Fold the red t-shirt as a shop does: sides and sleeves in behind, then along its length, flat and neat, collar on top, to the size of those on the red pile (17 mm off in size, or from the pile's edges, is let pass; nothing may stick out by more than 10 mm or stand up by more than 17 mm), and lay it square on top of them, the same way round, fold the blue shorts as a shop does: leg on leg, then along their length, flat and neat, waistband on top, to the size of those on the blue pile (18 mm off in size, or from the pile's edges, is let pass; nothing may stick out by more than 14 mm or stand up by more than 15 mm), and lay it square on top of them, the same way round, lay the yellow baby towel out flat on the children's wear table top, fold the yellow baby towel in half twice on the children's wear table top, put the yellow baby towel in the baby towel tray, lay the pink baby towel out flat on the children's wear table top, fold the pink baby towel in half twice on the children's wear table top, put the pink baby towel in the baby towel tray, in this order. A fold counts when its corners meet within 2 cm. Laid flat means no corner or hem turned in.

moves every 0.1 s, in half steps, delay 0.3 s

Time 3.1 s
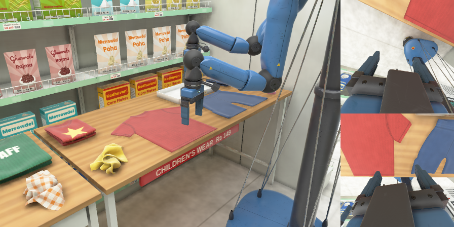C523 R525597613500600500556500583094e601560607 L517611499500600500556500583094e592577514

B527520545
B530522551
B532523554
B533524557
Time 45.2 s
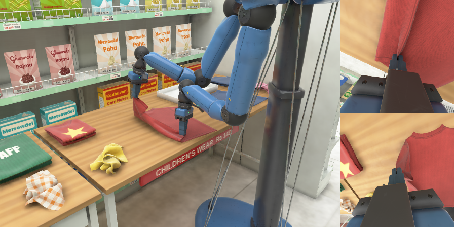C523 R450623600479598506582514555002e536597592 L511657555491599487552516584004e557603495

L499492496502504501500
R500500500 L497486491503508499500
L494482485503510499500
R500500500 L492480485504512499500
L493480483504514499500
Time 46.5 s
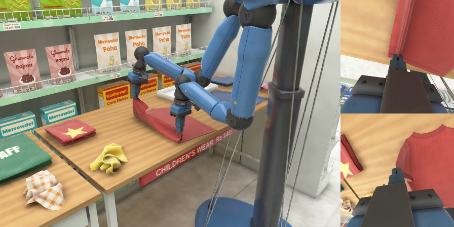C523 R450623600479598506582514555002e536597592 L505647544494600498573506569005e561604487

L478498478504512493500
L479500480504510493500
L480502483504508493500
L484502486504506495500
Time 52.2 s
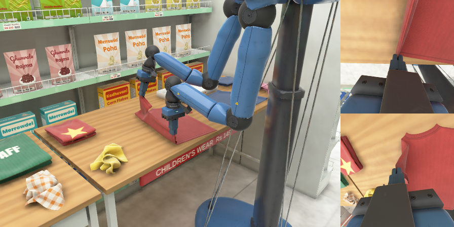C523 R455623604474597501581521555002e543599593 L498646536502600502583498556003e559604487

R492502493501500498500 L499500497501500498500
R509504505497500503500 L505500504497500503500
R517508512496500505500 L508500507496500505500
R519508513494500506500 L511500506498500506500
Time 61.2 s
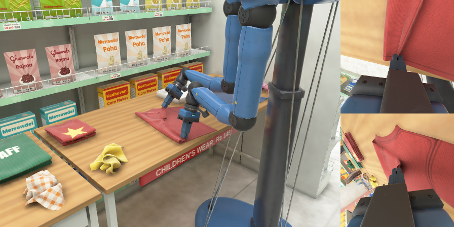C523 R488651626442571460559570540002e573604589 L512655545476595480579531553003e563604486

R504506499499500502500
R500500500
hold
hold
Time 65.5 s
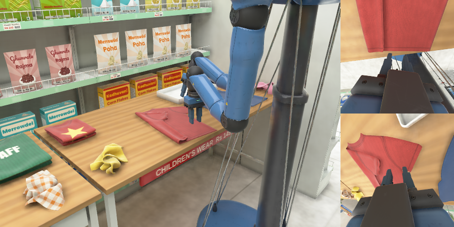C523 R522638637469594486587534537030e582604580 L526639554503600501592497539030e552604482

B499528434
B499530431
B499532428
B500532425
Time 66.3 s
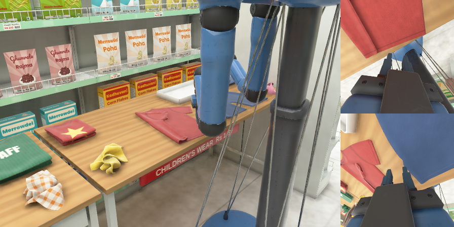C523 R565638630466594500594534498030e596604553 L535639552503600500600497498030e529604476

B500536418
B500536417
B500536417
B499535419
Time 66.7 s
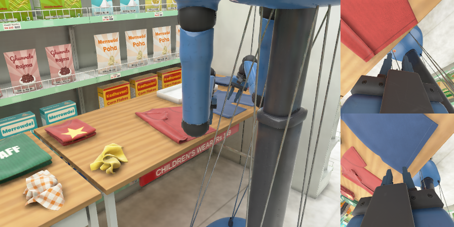C523 R588638617467594509590534474030e599604535 L539639549503600499596497473030e514604477

B499535421
B500534422
B500533424
B499531427
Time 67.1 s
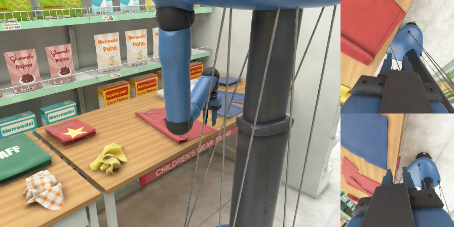C523 R607638598470594517581534452030e597604516 L543639545503600498586497450030e500604481

B499530430
B499529434
B499527437
B499525441
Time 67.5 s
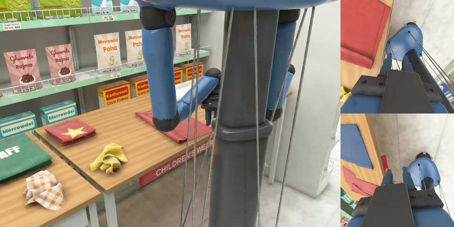C523 R620638578475594523568534435030e591604501 L545639541502600498572497431030e489604489

B499523447
B499521452
B499519456
B499517462
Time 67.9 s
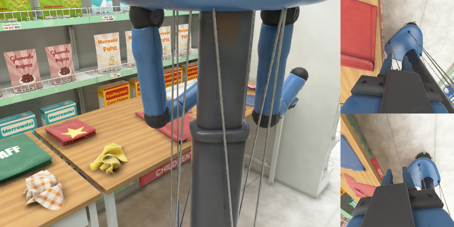C523 R626638560480594527555534424030e584604489 L546639537502600498559497419030e482604496

B499514468
B500511473
B500509479
B499506486
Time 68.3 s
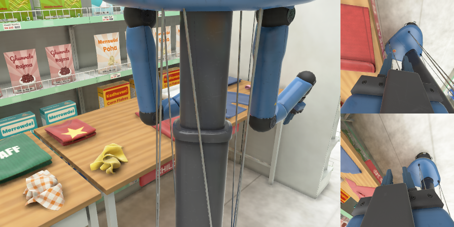C523 R629638547483594530544534417030e578604483 L546639535501600497547497412030e477604502

B499503492
hold
hold
hold
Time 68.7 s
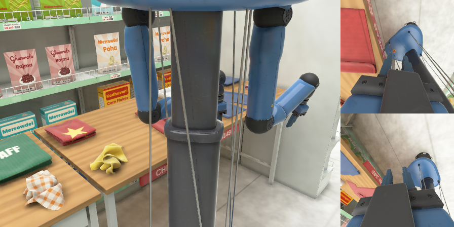C523 R629638543485594530541534415030e576604480 L546639534501600497544497410030e476604504

hold
hold
R491498503501494498500 L493498515503494499500
R480498508499488496500 L489496528503486499500
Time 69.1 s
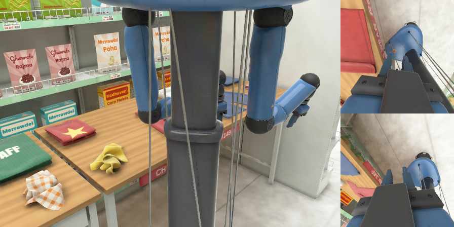C523 R630638543484594530541534415030e576604480 L547639534501600497544497410030e476604504

R475498511500486494500 L486496535503482499500
R472498514500484494500 L485496539503482497500
R468498514500482494500 L483496543505480497500
R466498514500480494500 L484496547505478497500
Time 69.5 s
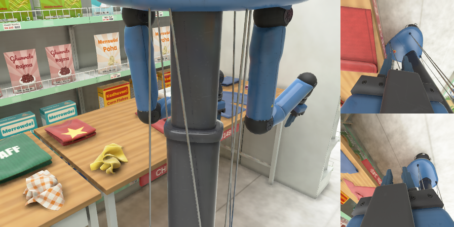C523 R625638545485595529550532419030e575604479 L544638540503600499553498415030e476604504

R464496513501478492500 L483496551505476497500
R463496517501476492500 L482494553505474497500
R460496518499476491500 L483494558508472496500
R458496518499476489500 L481496561508472496500
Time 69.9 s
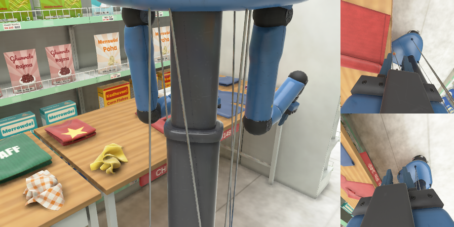C523 R619637548486595527562529427030e573604477 L541638550505600503565499424030e475604505

R456496517501474490500 L481496563507472498500
R454496518501472492500 L483494568508470496500
R454496518499472491500 L485494569508468496500
R454498518499472489500 L483496568508466496500
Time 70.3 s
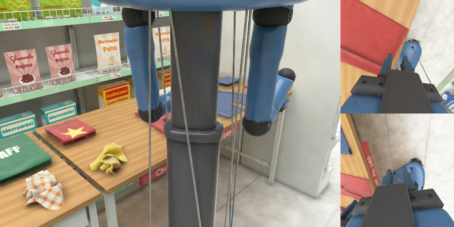C523 R609637552489596524577524441030e572604475 L537637563506599509580500440030e477604508

R451498519499470489500 L484496573508466496500
R449498519501470490500 L485496575505468497500
R449496519501470492500 L489496576503468499500
R449496519500468494500 L489496576502468501500
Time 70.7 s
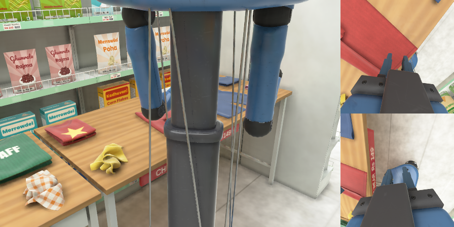C523 R599636556492597521590516459030e573604474 L533636579506599515593500463030e480603513

R451498519499466496500 L491496577502470501500
R450498517499468497500 L493496578502470501500
R450496517501468496500 L495496578502470501500
R452496518501468496500 L495496577502470501500
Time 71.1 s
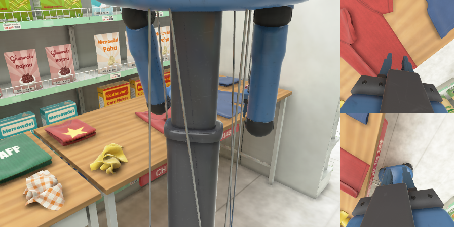C523 R587635560493598519598510483030e575604475 L531635597502598517599500486030e486600524

R453496516499470496500 L496496575502470501500
R453498514499470496500 L499496573502472501500
R455500514501470498500 L499496571503474499500
R458498513501472498500 L500496570503474499500
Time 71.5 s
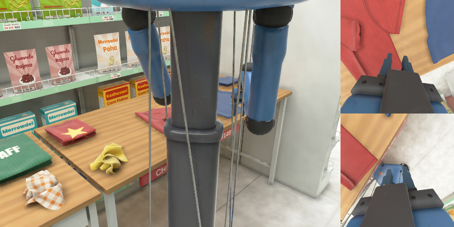C523 R576635564492598517600507507030e576604479 L530635614497598518599501510030e491595537

R460498512499474496500 L501496566502476501500
R462498513499476496500 L502496562502476501500
R465498511501478498500 L504498558502478501500
R465498509501478498500 L502498556503480499500
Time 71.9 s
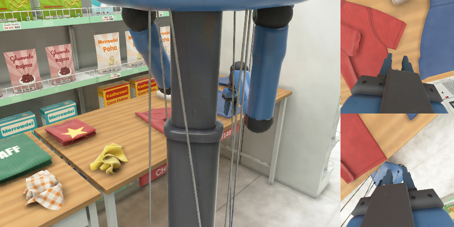C523 R567635567492598515596504529030e576604483 L530634630494598518595501530030e496587549

R467498510501480498500 L504498552503482499500
R470498509501482498500 L503500547502482501500
R475498506499482497500 L503498541502484501500
R479498506499486497500 L503498535502488501500
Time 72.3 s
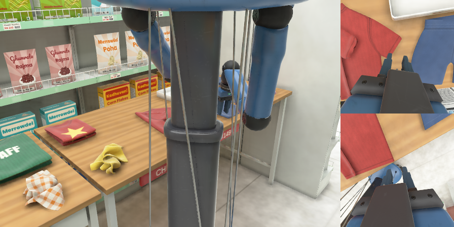C523 R559634570492599514590501544030e575604487 L530634642491598518589500545030e500576561

R486500504500492500500 L502498520502492501500
R496500501 L500498506
L500498500501500498500
hold
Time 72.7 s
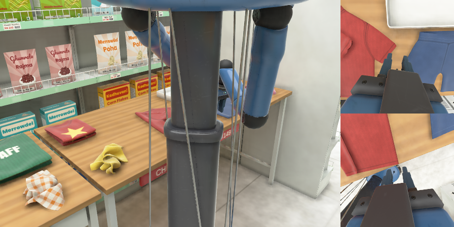C523 R554634571492599513584500554030e574604490 L531634650488598517584501554030e503566568

hold
L500502500
R500510500e501510498 L500510500e500510500
R500526500e501526498 L500524500e500526500
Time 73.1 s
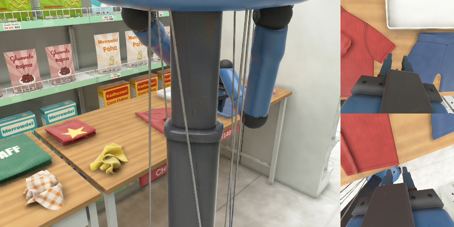C523 R554634571491599513584500554030e574604490 L531634650489598517584500554030e503566568

R500540500e501538498 L501540498e500538500
R500548500e501542496 L500548500e502538501
R500548500e501540496 L500548500e501538503
R500540500e501540498 L500540500e500538500
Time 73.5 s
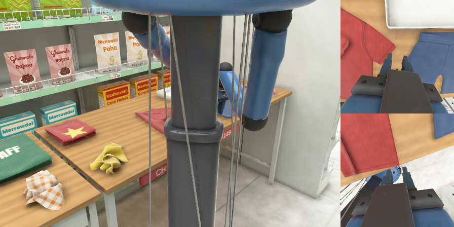C523 R554640571491599513584500554030e574609490 L531640650489598517584500554030e503571568

R501532498e500540500 L500534500e500540500
R499522497e499538504 L500522500e499542497
L501508498
R500500500
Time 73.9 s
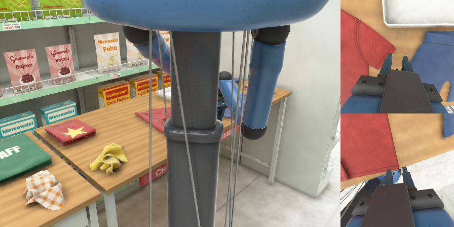C523 R554649571491599513584500554030e574618489 L531649650489598517584500554030e503580569

hold
hold
hold
R497504501 L495504503
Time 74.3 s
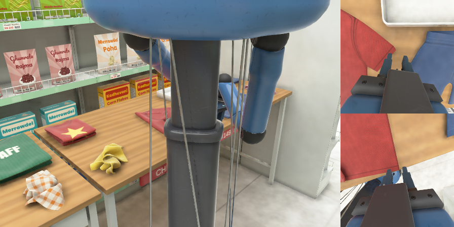C523 R554650571491599513584500554030e574620490 L531650650489598517584500554030e503583568

R495508503499498497500 L489508502498498499500
R493510502 L485508501
R493510502498498499500 L484510503498498499500
R493510502498498499500 L484512503498498499500
R493512502499498497500 L484510503498496499500
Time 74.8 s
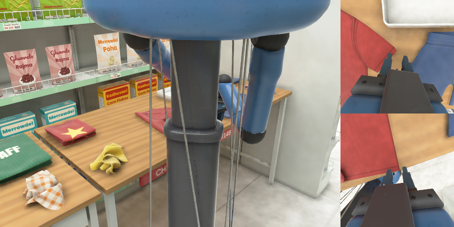C523 R554652571492599512584500554030e574620490 L529651650489598517584500555030e502582569

R496510501499498497500 L486508504
R496506501498498499500 L489506502499498497500
R497504501 L493504502
hold
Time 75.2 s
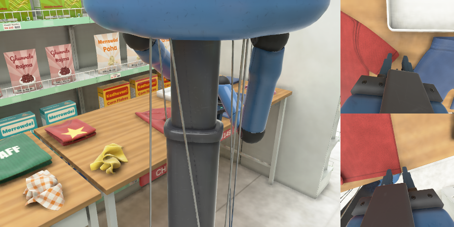C523 R552654572493599511583500556030e573620491 L526654651489598515583501556030e501581570

hold
hold
hold
R499504497 L498504499
